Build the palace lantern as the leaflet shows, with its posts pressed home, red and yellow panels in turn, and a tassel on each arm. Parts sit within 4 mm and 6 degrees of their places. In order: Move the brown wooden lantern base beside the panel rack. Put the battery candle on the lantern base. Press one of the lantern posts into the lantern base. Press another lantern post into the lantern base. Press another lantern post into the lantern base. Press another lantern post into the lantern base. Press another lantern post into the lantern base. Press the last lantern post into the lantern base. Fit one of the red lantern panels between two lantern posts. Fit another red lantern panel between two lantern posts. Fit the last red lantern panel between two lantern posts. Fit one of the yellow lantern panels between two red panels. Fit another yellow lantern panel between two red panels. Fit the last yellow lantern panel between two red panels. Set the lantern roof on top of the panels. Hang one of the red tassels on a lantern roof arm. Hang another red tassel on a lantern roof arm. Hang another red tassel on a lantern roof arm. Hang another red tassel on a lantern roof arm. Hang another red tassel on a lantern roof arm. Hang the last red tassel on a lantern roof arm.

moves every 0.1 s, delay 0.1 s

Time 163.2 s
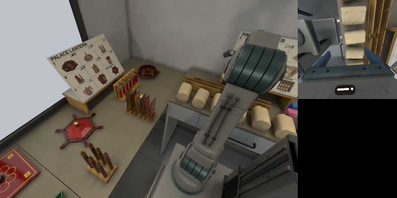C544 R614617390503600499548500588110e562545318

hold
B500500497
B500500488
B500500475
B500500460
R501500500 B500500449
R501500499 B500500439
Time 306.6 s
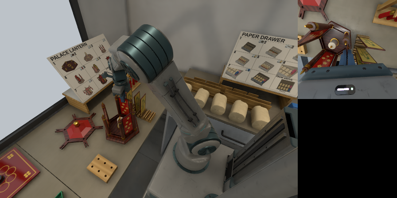C544 R470644388503600499524500597003e501539320

R500503501
R499503500
hold
R500503500
hold
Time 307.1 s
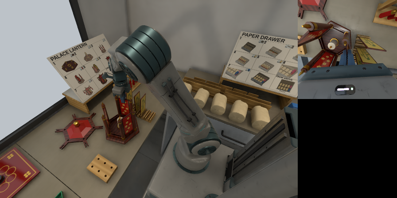C544 R470645389503600499524500597003e500539320

hold
R500501500500500500515
R500499500500500500519
R500498500
R500495500
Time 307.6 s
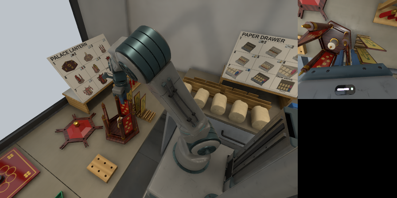C544 R470645389503600499524500597022e500539320

R500488500
R500479500
R500471500
R500469500500501500504
R500478500500507500500
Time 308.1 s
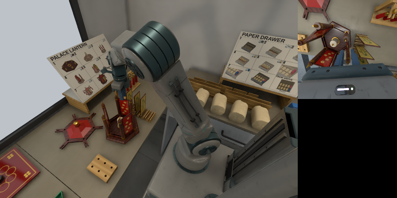C544 R470636389503600499524500597022e504537318

R501489501500514500500
R501496503500519500500
R501497505500520500504
R501497507500519500504e493505500
R501497509500519500497
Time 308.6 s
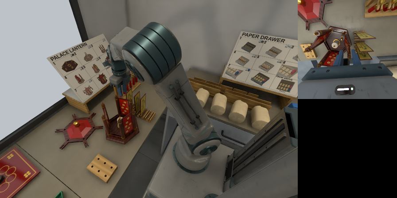C544 R471631389503600499549500587026e504536316

R501497510500519500500
R502498510500519500500
R502498511500519500500
R502499511500519500500
R502499511500519500500
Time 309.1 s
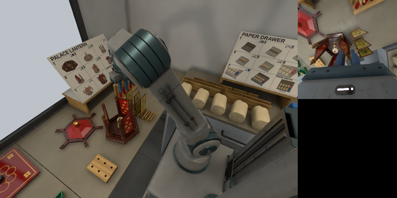C544 R472629394502600498575500566023e500540316

R502499509500519500500
R502500509500519500500
R502501509500519500500
R502501509500519500500
R501500508500519500500
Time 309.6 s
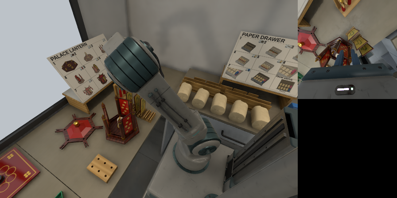C544 R472629398501600497593500537023e494544318

R501500508500519500500
R502501508500519500500
R502502509500519500500
R502502509500519500500
R501502508500519500500
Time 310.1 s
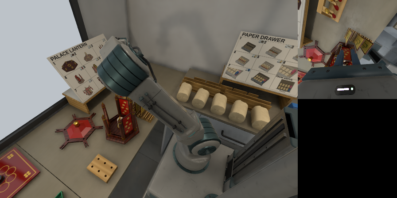C544 R473630402500600497600500504023e489548319

R501503509500519500500
R502504509500519500500
R502505510500519500500
R502509510500519500500
R501513510500519500500
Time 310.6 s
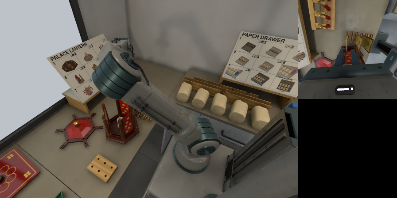C544 R473632406499600497596500471023e483553322

R501516508500515500500
R501514506500510500500
R501509503500505500500
hold
hold
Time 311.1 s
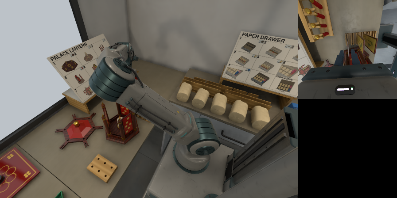C544 R473638409499600497588499452023e479559325

hold
R500504500
R500509500
R501514500
R501517500
R500519499
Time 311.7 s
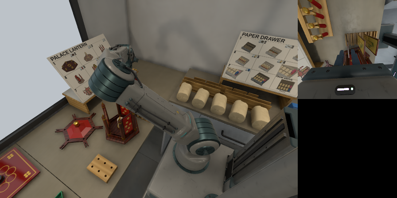C544 R473641409499600497588499452023e478560326

R499518499
R499515499
R499511500500501500489
R500506501
R499502501500500500496
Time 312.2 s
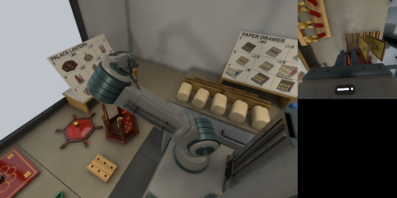C544 R473649409499600497588499452011e476563327

hold
R499499501
R499500501500500500495
hold
hold
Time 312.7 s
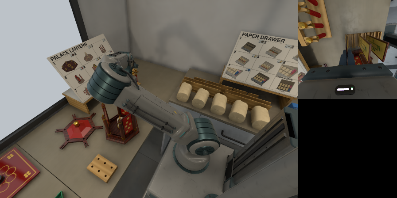C544 R473650410499600497588499452003e475564327

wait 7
R501498499
R501494499
R501486500
R501478500
R500471500
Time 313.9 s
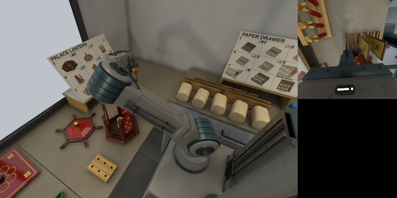C544 R473647409499600497588499452003e476562327

R499464500
R500456501
R501449501
R500445500
R498444500
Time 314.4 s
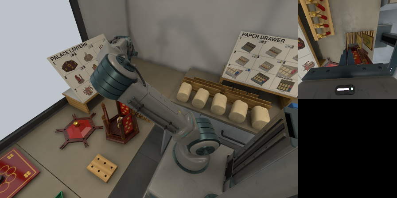C544 R473628410499600497588499452003e482556325

R498447499
R498450497500501500500
R493457489500503500500
R487466482500505500500
R480478473500507500500
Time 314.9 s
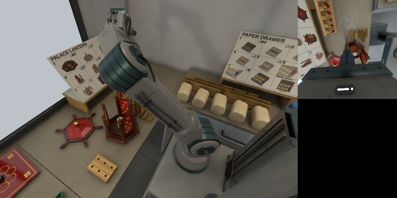C544 R471601408499600497587500451003e488549324

R475487467500509500500
R473495464499510500500
R473500465499509500500
R475504467500509500500
R477506469500508500500
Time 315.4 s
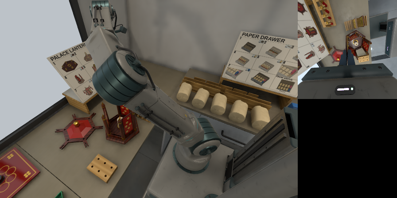C544 R459595392499600497579499438003e487550312

R482506475500507500500
R488506483500505500500
R495504491
hold
hold
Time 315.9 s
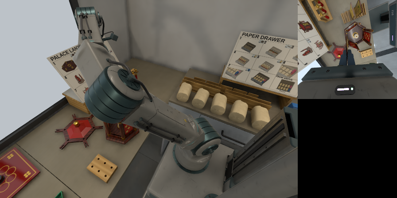C544 R450598381498600498572499430003e485553303

hold
hold
R500504501
R499509502
R499513501
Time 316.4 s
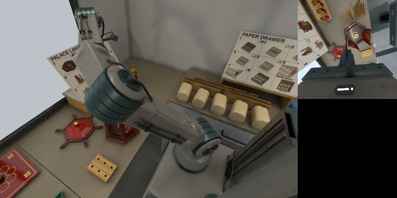C544 R451598381498600498572500430003e485553303

R500515500
R501517500
R501520500
R501526500
R501531500
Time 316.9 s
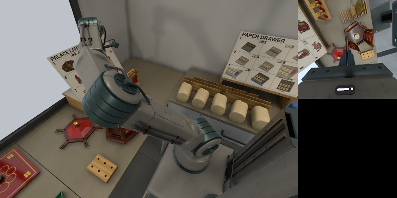C544 R451607381498600497572499430003e484555302

R501538500
R500541500
R500541500
R499537500
R499531500
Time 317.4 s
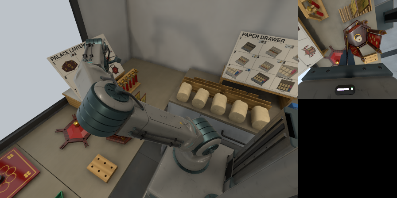C544 R451625381499600498572499430003e480560300

R500524500
R500518500
R500514500
R500508500
R500503500
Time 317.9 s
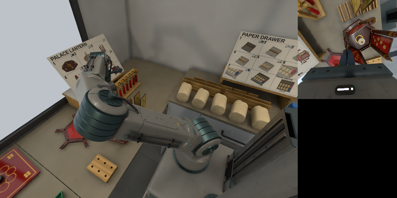C544 R450638381498600498572499430003e476565300

hold
hold
R500501500
R500502500
R500504500
R500505500
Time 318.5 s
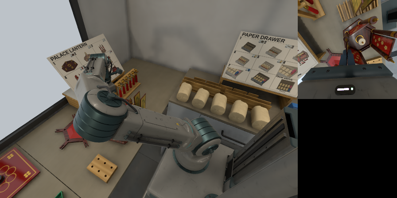C544 R450639381498600498572500430003e476565300

R501506500
R501505500
R501503500
hold
hold
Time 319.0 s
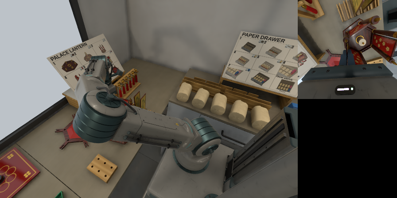C544 R451641381498600498572500430003e476566300

hold
R500502500
R500504500
R500506500
R499507500
R499508500
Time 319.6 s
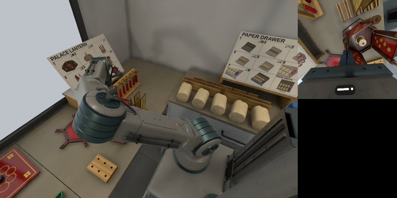C544 R451643381498600498572499430003e475566300

R499507500
R500506500
R500504500
hold
R499504500500500500500
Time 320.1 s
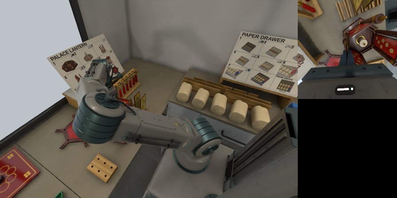C544 R450645381498600497572500430003e474567300

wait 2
R500502499500500500514
R500500499500500500519
R500499500
R500495500
R501489500
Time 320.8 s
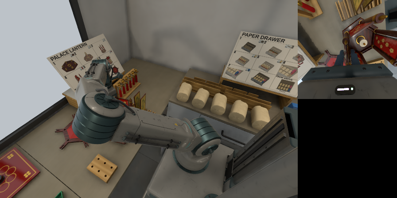C544 R450645381498600497572499430022e475567300

R501480500e504495498
R501473501
R501471501500500500504
R505477503500498500500
R512484507500495500497
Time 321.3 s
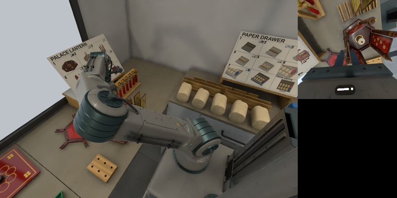C544 R451635381498600497572500430026e477564300

R526490516500493500500
R537493523500492500500
R543496526500492500500
R541499524500492500500
R540502523500492500500
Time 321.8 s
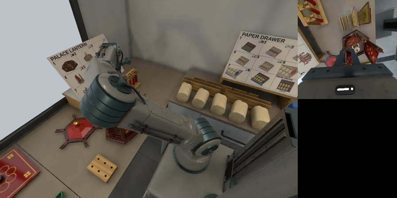C544 R465630389498600497579500439023e481557305

R539504523500492499500
R536508521500493499500
R530512517500494500500
R521516512500495500500
R513517508
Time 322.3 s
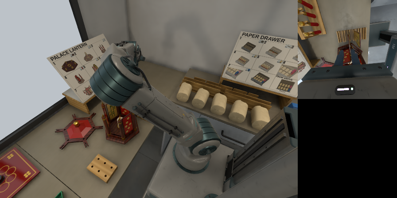C544 R483633400498600497587500450023e485552316

R505512503
hold
hold
R500500500
hold
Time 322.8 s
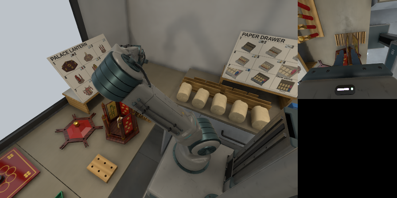C544 R487638401499600497588500452023e484552319

R500503500
R500507501
R500512501e493507502
R500516500
R500518499
R500519499
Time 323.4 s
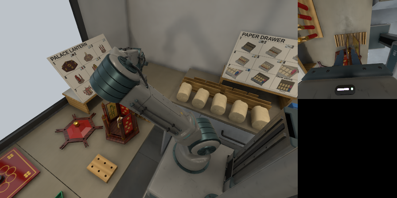C544 R487642402499600497588499452023e482554320

R501518499
R500513500
R500508500500500500489
R501503500
R501501500500500500493
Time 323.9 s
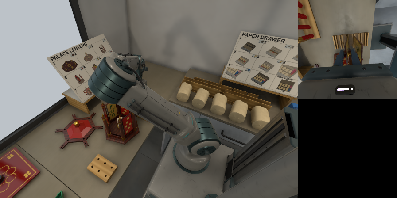C544 R487650401499600497588499452014e480557322

R501499499
R501499499500500500495
hold
hold
R500500501
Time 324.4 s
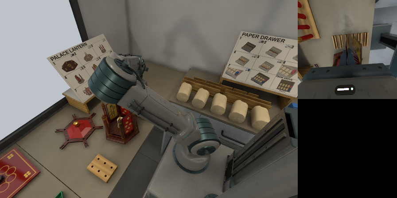C544 R487650401499600497588499452003e480557321

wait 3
R500497499
R500493499
R500485499
R500478500
R500469500
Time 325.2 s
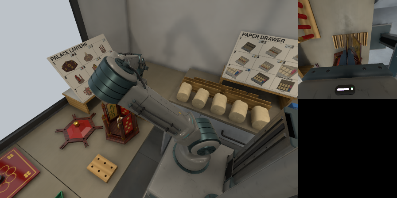C544 R487647401499600497588499452003e481556321

R500461500
R500452500
R500446501
R500443500
R501443500500499500500
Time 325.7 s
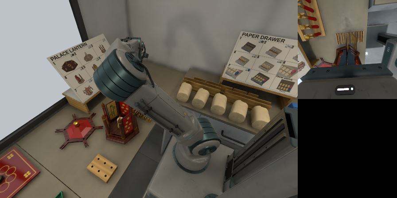C544 R487626401499600497588500452003e488549316

R501444498500498500500e514488496
R500448496500497500500
R498460490500491500500
R497473484500485500500
R495484477499482500500
